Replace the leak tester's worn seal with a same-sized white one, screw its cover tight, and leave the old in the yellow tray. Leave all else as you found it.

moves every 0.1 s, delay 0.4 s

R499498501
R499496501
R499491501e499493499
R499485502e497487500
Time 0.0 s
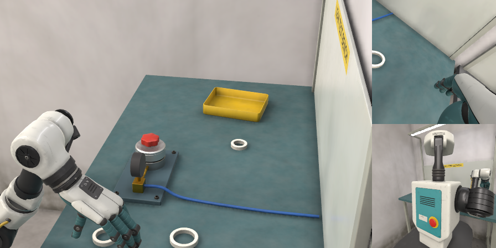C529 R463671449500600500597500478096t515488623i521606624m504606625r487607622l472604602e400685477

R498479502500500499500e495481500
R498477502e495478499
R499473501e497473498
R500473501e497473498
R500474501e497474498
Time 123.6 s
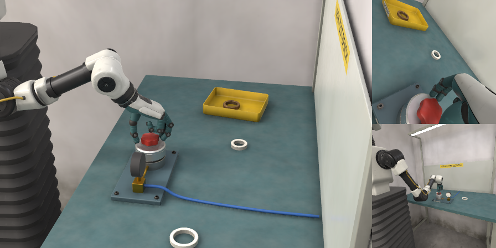C529 R476684567500600499591501541056t515511625i524582626m506582625r490540566l478539559e381657573

R499497501501455500500
R499497501501460500500
R499497502500473501500
R498496502500488500500
hold
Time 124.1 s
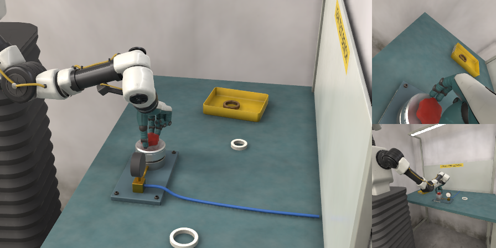C529 R477684567500600499520501598056t515511625i524582626m506582625r490540566l478539559e401642568

hold
hold
hold
Rt500509500i500491500m500490500
Rt500512500i500489500m500488500
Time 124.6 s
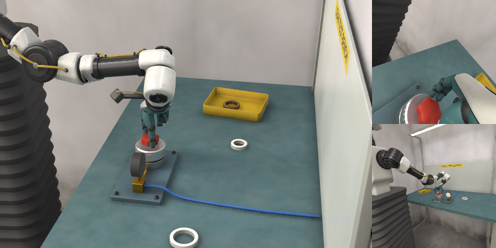C529 R477684567500600500481500598056t515511625i524582626m506582625r490540566l478539559e411631571

Rt500507500i500493500m500493500
Rt500507499i499498499m500497499r500500499
R499499500t502523494i498491497m500491496r500500497l501500498
Rt503536488i498483495m499484493
R499498501500506500500t504537487i498481495m499482493r500500497l501501497
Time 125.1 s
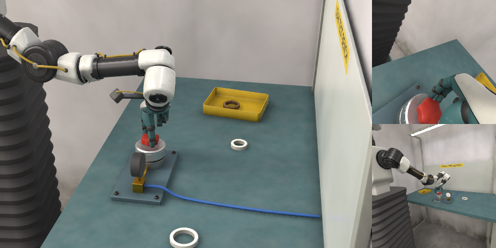C529 R477684567500600500481500598044t515517625i524576626m506576626r490540566l478539559e412631572

R499498501499521500500t504538487i498478495m499478493r500500497
R499498501499534500500l501500498
R498498501500543500500t503537487r500500497l500500498
R498498501500549500500t503538486m500480493l500500498
R498498501500553500500
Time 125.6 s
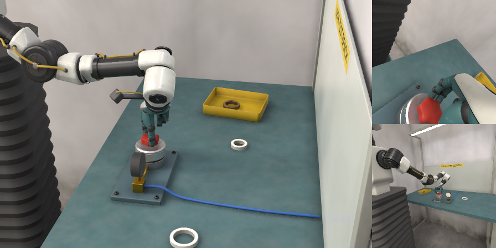C529 R477684566500600500484500599041t515520624i524576625m506576625r490540563l479539557e411632571

R499499502500555499500i497480495r500501497l500501498
R499499502500556499500
R499499502500555499500t504537487l500501498
R499499502499555500500
R500499502499555500500t505536488i497481496m500481494r499501499l500501499
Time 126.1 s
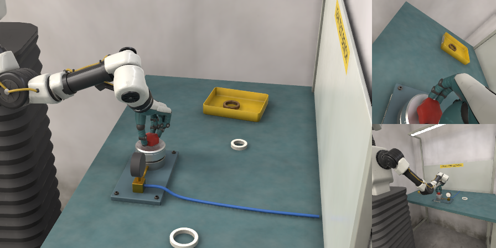C529 R476684567499600499556501583041t514519624i525575625m506576625r490540559l479540554e391649567

R500499502499555500500
R499499502499554500500
R499499502499555500500
R500499502499554501500t505535489r500501499
R500499502499555501500
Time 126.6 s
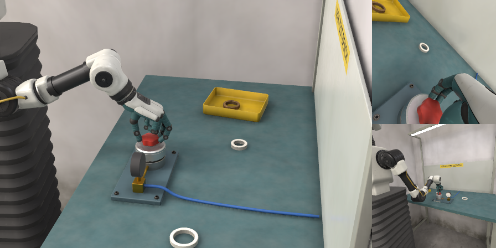C529 R476684567500600500600500498041t514519624i524575625m506575625r490541557l478541552e379660583

R500499502499555501500t504534489i498482496m499482494
R500499502499555501500
R500499502499555501500
R500499501499555501500
R500499501500555501500
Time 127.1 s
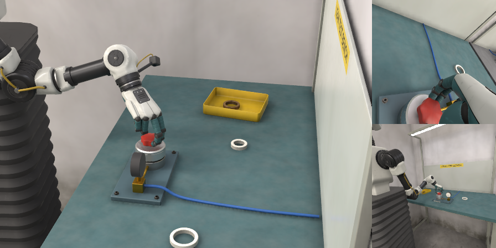C529 R476684567500600501555501417041t515519624i524575625m506576625r490543556l478542551e387657602

R499499501500542501500
R499499501500521501500
hold
hold
Rt506532491i498483496m501483495
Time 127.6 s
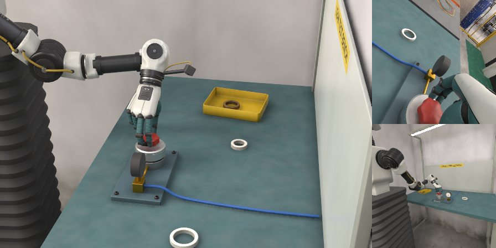C529 R477685567501600500462500407041t513519624i524575625m505576625r490543556l478542551e407641602

R499499501500498500500t502516497i499492499m501492498
R499499501500496500500t499500500i500501500m499500500
R499499502500494500500t499498500i500503500m499502500
R499499502500489500500t499496500i500504500m499504500
R499499502500473500500t500491500i500508500m501508500r500499502l500499502
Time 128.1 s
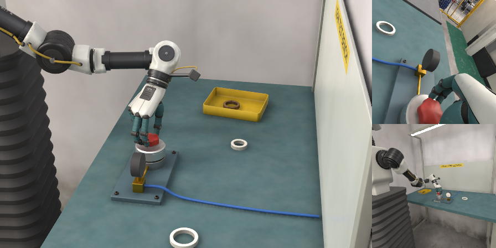C529 R477685567500600500446500416041t514519624i524575625m505576625r490543556l478542551e411636601

R499498501500457500500t501492500i500506500m501508500r500499503l500499503
R497498501500449500500t501497500i500502500m501502500r500498507l501498505
R497498501499447500500t501501500m501498500r500500505l501499503
R498499501499447500500r500499503l500500502
R499499500499447500500r500500502l501499503
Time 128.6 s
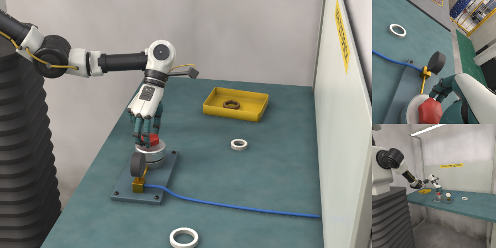C529 R477685567500600500465500406051t513514624i524580626m505580625r490542556l478542551e406642602

R499498500500447500500r500500502
R499498501500447500500r500500502l501499503
R499498501500447499500r500500502
R500499501501447499500l500500501
R500499501501446500500r500500501
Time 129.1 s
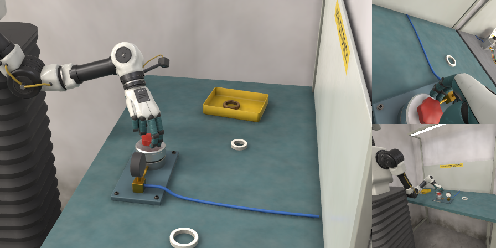C529 R476685567499600500554500416056t515511624i524582626m506582625r490541563l478540557e387657602

R499498501501447501500
R499498500501447501500
R500498500501446501500
R500498500501446500500
R500498501502447500500
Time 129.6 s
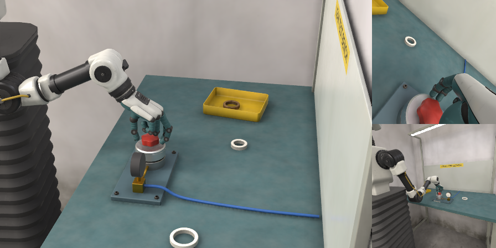C529 R476685567500600499600500495056t515511624i524582626m506582625r490541565l479539559e379661584

R499498501502447501500
R499497501501448501500
R499497501501452501500
R500497501500457500500
R499497501500466500500
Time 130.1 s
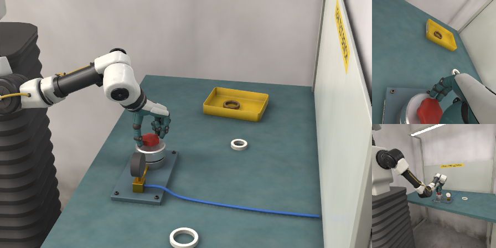C529 R476685567500600499562501579056t515511624i524582626m506582625r490541566l479539560e389651567

R498497502500481500500
hold
hold
hold
hold
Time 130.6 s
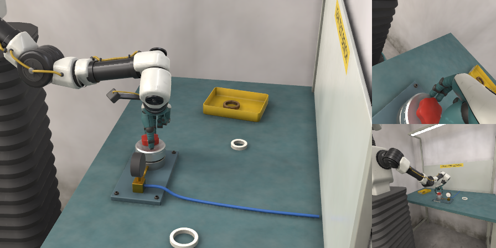C529 R477685567500600500487500599056t515511624i524582626m506582625r490541566l479539560e410632571

Rt500503500i500497500m500496500
Rt500512500i500488500m500488500
Ri500488500m500488500
Rt500511500i500487500m500488500
Rt501510498i499495499m500495498l500500499
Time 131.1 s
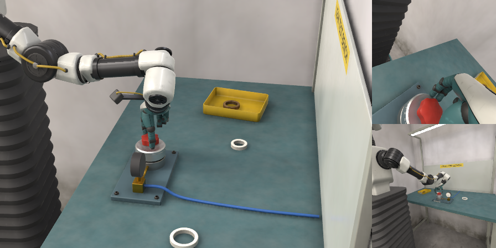C529 R477685567500600500482500598056t515511624i524582626m506582625r490541566l479539560e412631572

Rt502526493i498488496m499489495r500500497l500500498
Rt504540486i497482494m499483492l501500497
R499498500500512500500i497481495m499482493r500500497
R498497501500528500500t505539486i497478494m500479492r500500497l501501497
R498497501499539500500i497477494
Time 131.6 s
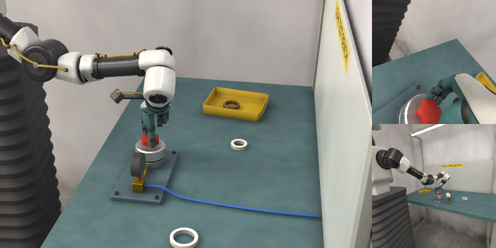C529 R477685567500600500482500598043t514516625i525574626m506574626r490541566l479539559e412631572

R498498501500545500500r500500497l500500498
R498498501500549500500r500501497l500500498
R498498502500551500500
R498498502500552499500r500501497l500501498
R498498502500551499500
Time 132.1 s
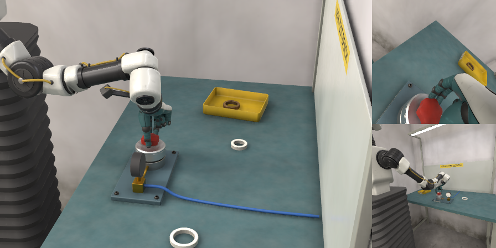C529 R477685567499600499522501598041t514519624i524575625m506574625r490541561l479540555e402640568

R499498503499552500500
R499498503499552500500r500501499l500501499
R499498503499552500500
R499498503499552500500
R499498503499548500500
